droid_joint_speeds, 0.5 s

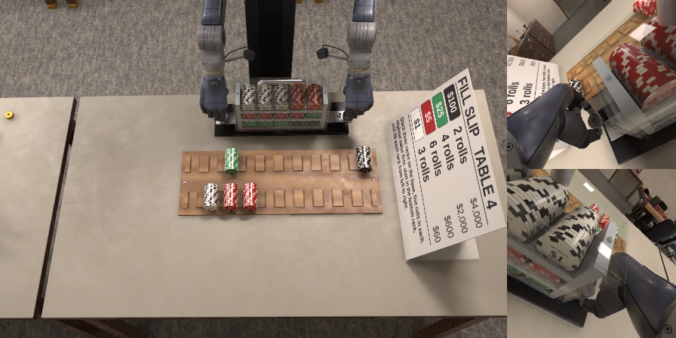R joints 21 -46 -20 122 -11 -42 -6, 276 -144 39, 0 0 -100, 100 1 0, 18, tips 14 24 125, 15 68 125, 7 45 69, -10 42 62, -22 41 56. L joints -24 -42 18 126 4 -49 12, 290 225 60, 0 0 -100, -100 0 0, 13, tips 15 -27 124, 15 -66 125, 6 -45 63, -11 -43 56, -22 -41 51. Torso joints 701. Base. Camera 1061 -5 1303, -43 -3 -90, -1 100 -3

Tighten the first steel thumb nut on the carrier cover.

[0.00, 0.00, 0.00, 0.00, 0.00, 0.00, 0.00, 0.92, -0.036, 0.019, -0.001, 0.034, -0.019, -0.001, 0.000, 0.000, 0.000, 0.000, 0.000, 0.000, 0.000, 0.000, 0.000, 0.00, 0.00, 0.00, 0.00, 0.00, 0.00, 0.00, 1.00, 0.000, 0.000, 0.000, 0.000, 0.000, 0.000, 0.000, 0.000, 0.000, 0.000, 0.000, 0.000, 0.000, 0.000, 0.000, 0.000, 0.000, 0.000, 0.000]
